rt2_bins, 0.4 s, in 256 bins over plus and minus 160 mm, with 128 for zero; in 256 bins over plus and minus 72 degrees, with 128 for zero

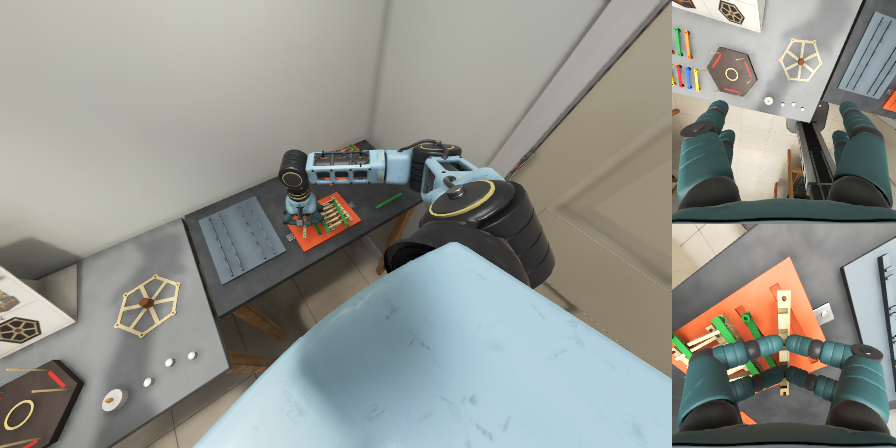R 442 -271 844, 0 0 -100, 67 74 0, 0, tips 19 -8 108, 19 9 108, -19 9 109, -19 -8 108. L 533 249 1180, 0 0 -100, 0 -100 0, 112, tips 19 66 131, 19 -66 131, -19 -66 131, -19 66 131. Base. Head -47 57. Camera 102 -52 1431, 38 -40 -84, -73 -69 0

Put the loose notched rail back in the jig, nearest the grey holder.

0 130 137 117 128 128 163 255 128 128 128 128 128 128 128 128 128 128 128 128 128 128 128 128 128 128 0 128 128 128 128 128 128 128 128 128 128 128 128 128 128 128 128 128
